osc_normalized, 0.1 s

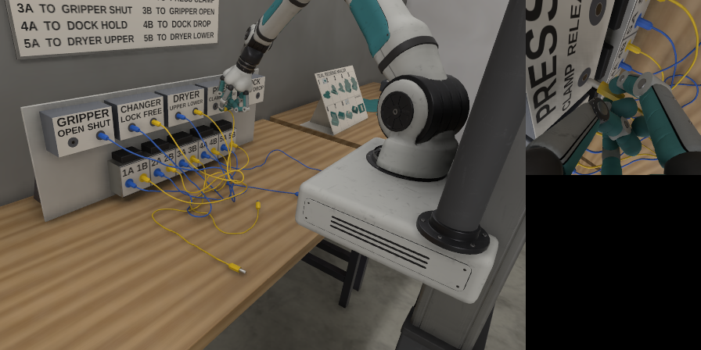R 718 -229 231, 39 12 -91, -77 59 -25, 29, tips 0 29 99, 9 -7 145, 16 22 108, -10 7 145, 15 4 119. Base. Camera -81 675 593, 51 -74 -45, -80 -60 9

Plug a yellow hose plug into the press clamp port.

[0.008, 0.000, 0.000, -0.004, 0.018, 0.013, 0.68, 0.000, 0.000, 0.000, 0.000, 0.000, 0.000, 0.000, 0.000, 0.000, 0.000, 0.000, 0.000, 0.000, 0.000, 0.000, 0.000, 0.000, 0.000]
